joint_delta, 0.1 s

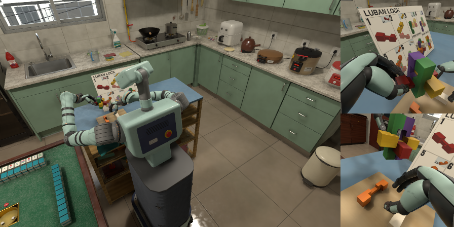R joints 69 30 -55 111 58 -82 107, 487 84 73, -3 49 -87, 97 21 9, 32, tips 13 17 104, 18 62 105, 4 62 105. L joints 55 41 -6 85 120 -103 48, 564 170 152, -34 -59 -73, -87 50 0, 16, tips 13 -24 104, 20 -51 105, 4 -52 105. Torso joints 207. Base. Camera -668 349 927, 65 -44 -62, -57 -82 -1

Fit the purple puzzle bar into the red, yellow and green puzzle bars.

R530510475522533524394501t500500500 L502501500501502499502486t505468485i497522489m499510496 T499 B500500500
